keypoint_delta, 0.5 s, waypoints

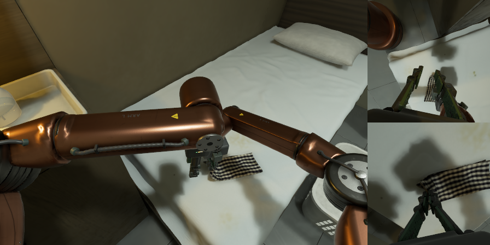R 122 723 380, 7 100 1, 98 -7 20, 4. L 26 514 272, -2 100 0, -14 0 99, 38. Camera 1292, 0 75 66, 100 0 0

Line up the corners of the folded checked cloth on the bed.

R670486534365451472351476469 L500500500
